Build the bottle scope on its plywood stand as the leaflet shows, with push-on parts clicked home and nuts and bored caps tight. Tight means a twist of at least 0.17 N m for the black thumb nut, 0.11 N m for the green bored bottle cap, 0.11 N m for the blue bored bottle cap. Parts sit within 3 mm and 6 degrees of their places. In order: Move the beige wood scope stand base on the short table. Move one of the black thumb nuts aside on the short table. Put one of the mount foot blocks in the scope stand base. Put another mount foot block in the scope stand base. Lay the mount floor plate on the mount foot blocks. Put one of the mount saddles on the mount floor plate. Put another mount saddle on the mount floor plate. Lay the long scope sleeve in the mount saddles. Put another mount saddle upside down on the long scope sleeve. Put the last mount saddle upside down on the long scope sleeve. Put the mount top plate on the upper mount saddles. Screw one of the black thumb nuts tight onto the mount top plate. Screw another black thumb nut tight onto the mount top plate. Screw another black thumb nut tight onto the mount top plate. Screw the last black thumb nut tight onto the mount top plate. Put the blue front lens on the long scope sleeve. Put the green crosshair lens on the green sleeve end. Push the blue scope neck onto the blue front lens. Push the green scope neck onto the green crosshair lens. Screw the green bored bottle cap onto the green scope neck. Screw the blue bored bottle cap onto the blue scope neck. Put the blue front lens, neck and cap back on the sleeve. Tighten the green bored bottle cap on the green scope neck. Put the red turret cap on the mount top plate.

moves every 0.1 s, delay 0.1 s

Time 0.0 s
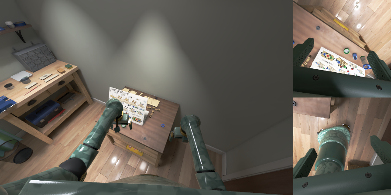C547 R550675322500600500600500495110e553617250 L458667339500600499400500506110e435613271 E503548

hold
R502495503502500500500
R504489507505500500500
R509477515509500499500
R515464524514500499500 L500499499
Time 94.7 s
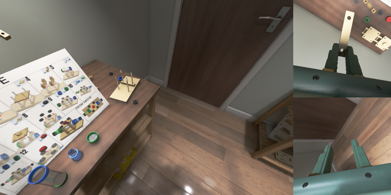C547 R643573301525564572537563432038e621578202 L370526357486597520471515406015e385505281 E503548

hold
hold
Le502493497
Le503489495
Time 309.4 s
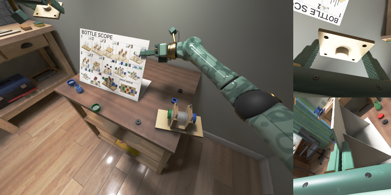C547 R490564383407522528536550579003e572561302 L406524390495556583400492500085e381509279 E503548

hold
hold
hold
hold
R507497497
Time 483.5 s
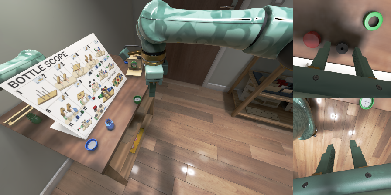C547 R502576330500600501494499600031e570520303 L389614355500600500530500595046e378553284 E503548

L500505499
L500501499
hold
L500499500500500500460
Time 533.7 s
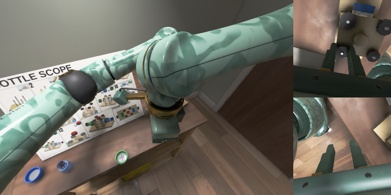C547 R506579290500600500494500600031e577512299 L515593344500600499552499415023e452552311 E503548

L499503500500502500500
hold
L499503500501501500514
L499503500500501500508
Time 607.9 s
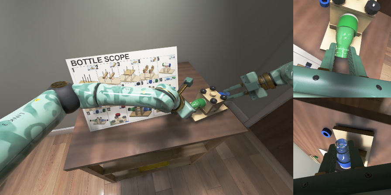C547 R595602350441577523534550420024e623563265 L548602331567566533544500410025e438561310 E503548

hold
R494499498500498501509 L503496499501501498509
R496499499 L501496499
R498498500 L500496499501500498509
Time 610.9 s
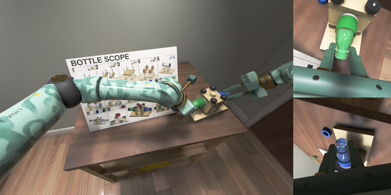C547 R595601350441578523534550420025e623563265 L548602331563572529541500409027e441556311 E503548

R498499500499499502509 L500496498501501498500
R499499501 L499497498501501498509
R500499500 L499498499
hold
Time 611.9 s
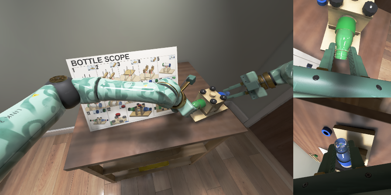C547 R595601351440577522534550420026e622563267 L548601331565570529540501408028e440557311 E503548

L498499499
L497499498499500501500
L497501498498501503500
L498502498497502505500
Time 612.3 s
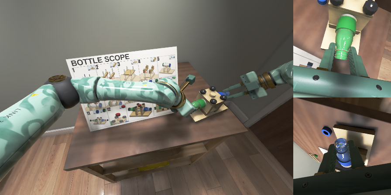C547 R595601351440577522534550420026e622563266 L547601330564571528540500408028e439557311 E503548

L499502499497502506500
R499499499 L499501499498502505500
R498499499501500500505 L500500498499501503500
R498499499
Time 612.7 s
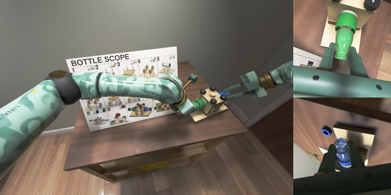C547 R594601351440577522534550421025e622563266 L547602330559577523537500407028e442553312 E503548

R498499499500500500500
R499500499
hold
hold
hold
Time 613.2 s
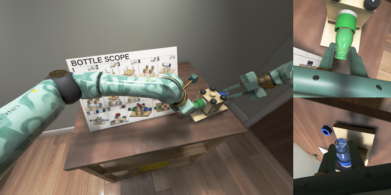C547 R594601350440577522534550420025e622564266 L547602330559577523537500407028e442553312 E503548

hold
L499501501500500499500
L500502501501500498500
L502501501501500498500
L503500501
L504499501
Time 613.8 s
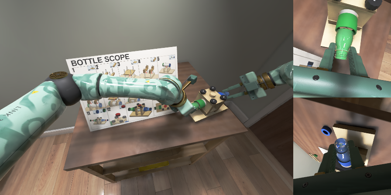C547 R594601350440577522534550420025e622564266 L547603330561576524537500407028e442554311 E503548

L504499501
L503500501500500500505
hold
hold
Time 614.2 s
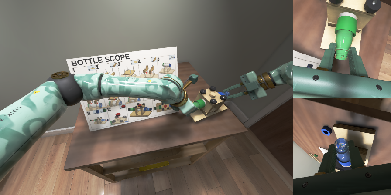C547 R594601351440577522534550420025e622564266 L548603331561576524537500407028e443554312 E503548

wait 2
L501503500
L501504500
R498500499 L503504501
L505503502
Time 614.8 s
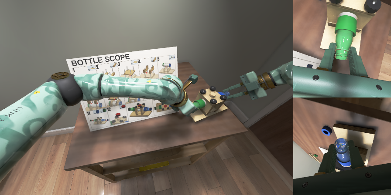C547 R594601351440577523534550421025e623563266 L548603331561575524537500407027e443554311 E503548

R497501499 L506503502
R496501499 L506504502
hold
hold
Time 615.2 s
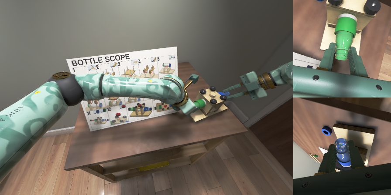C547 R594601351440577523534550420025e623563266 L549603331561575524537500407028e444554312 E503548

L504505501
hold
hold
L503502501
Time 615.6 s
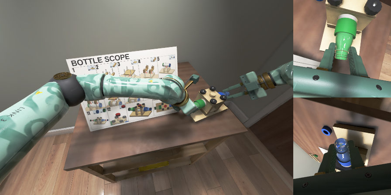C547 R594601350440577523534550420025e623564266 L549603331561576524537500407028e444555311 E503548

L504502501
R496501499
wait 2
R497500499499499501509 L502501501500500500509
R498500499 L501501500
R500500499 L500500499
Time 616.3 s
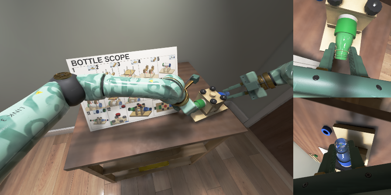C547 R594601350440577522534550420026e623563266 L549603331561576524537500407029e444554311 E503548

L499499499
R501499500 L498499499
R501499500
hold
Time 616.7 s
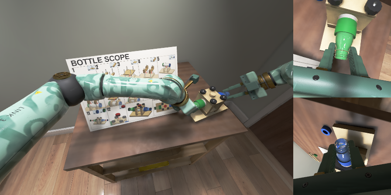C547 R594601350439577522534550420025e622563266 L549603331561576524537500407029e444554311 E503548

hold
hold
R501499500 L499499499
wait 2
R500499499501500500497
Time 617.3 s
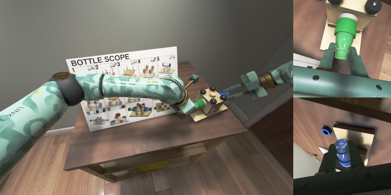C547 R595601350439577522534550420024e622563266 L549603331561576524537500407028e443554311 E503548

R500499499501500500496
R500500500500500500509
R500500500
R500499499500500499509
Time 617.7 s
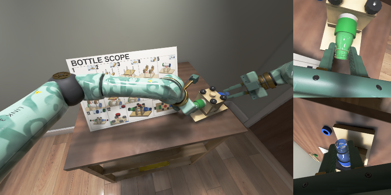C547 R595601350439576522534550421024e622563266 L549603331561576524537500407028e443554311 E503548

R500499499
hold
hold
hold
R500499499500500500514 L501500500500500500514
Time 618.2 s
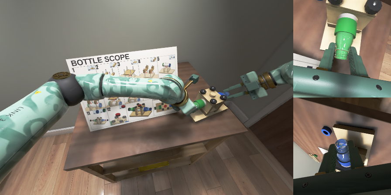C547 R595601350440577522535550421024e622563266 L549603331561576524537500407028e443554311 E503548

R500499500500500500512 L501500500500500500509
hold
hold
hold
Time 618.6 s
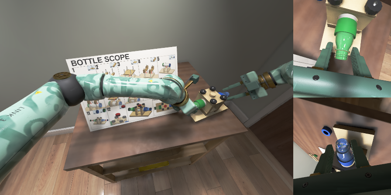C547 R595601351440577522535550420036e622563266 L549603331561576524537500407037e444554311 E503548

hold
R505492497 L495493498
R510483495 L490486495
R509470495 L486479488
R505464497 L485474482
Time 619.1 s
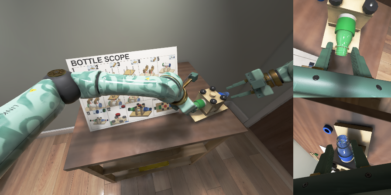C547 R598594349440577522535550421036e624560265 L545598329561576524537500407037e439551312 E503548

R502473499 L489472472
R500486499 L495473464
L498480469
L499487480
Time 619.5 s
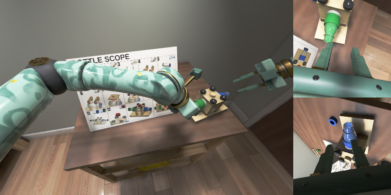C547 R598586349440577522535550420036e625557266 L542587316561576524537500407037e437543313 E503548

L500494490
L500498496
hold
hold
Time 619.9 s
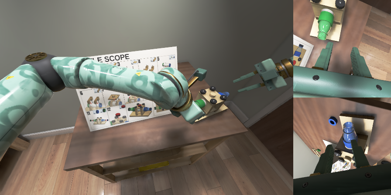C547 R598586349440577522535550420036e625557266 L542586314561576524537500407037e437542313 E503548

L500499500
B498503496
B494509487
B491515477
B487520468
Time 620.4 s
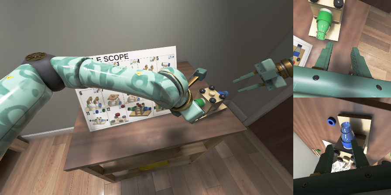C547 R598587349440577522535550420036e624557265 L542586314560576524537499407037e437542312 E503548

B484526459
B481531451
B478537443
R499498499 B476541437
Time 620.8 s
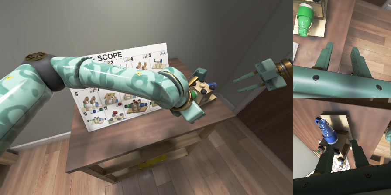C547 R598587349440577522535550420036e624557266 L542586314560576524537499407037e437542313 E503548

B474544432
B472548427
B471550424
B471551421
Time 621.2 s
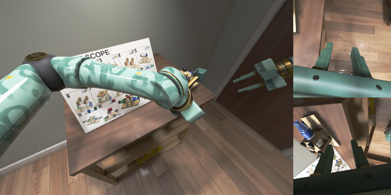C547 R598586349440577522535550420036e624557266 L542586314560576524537500407037e437542313 E503548

B470552420
B470552421
B471552421
B471551423
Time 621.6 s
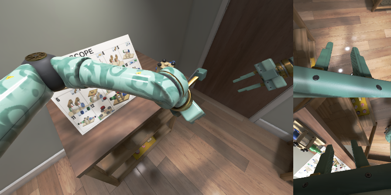C547 R598586349440577522535550421036e624557266 L542586314560576524537500407037e437542313 E503548

B473547428
B474545431
B476540438
B478536444
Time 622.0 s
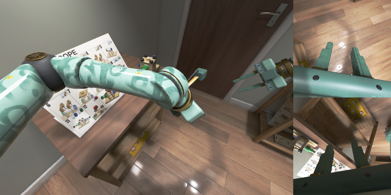C547 R598586349440577522535550421036e624557262 L542586314560576524537500407037e438542313 E503548

B481531451
B484526459
B488520469
B491514478
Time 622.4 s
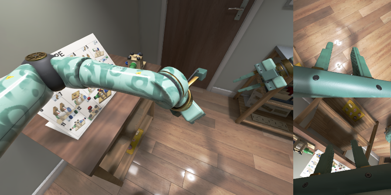C547 R598586349440577522535550421036e624557264 L542586314561576524537500407037e438542313 E503548

B495508487
hold
hold
hold
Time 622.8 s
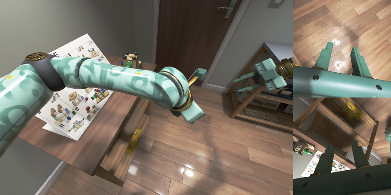C547 R598586349440577522535550421036e625557266 L542586314561576524537500407037e437542313 E503548

hold
B500500500
B497504493
B491512479
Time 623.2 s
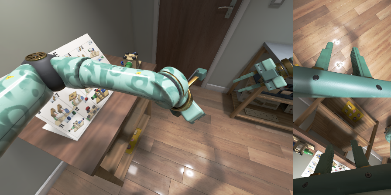C547 R598586349440577522535550421036e625557266 L542586314561576524537500407037e437542313 E503548

B485521463
B480530449
B477536439
B475539435
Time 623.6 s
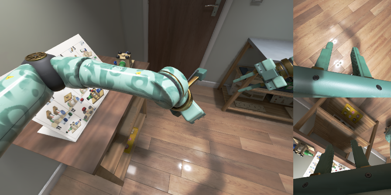C547 R598586349440577522535550420036e624557266 L542586314560576524537500407037e437542313 E503548

B475537437
B477534442
B482528452
B487519466
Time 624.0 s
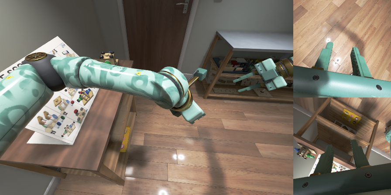C547 R598586349440577522535550421036e624557263 L542586314560576524537500407037e438542313 E503548

B493509484
hold
hold
hold
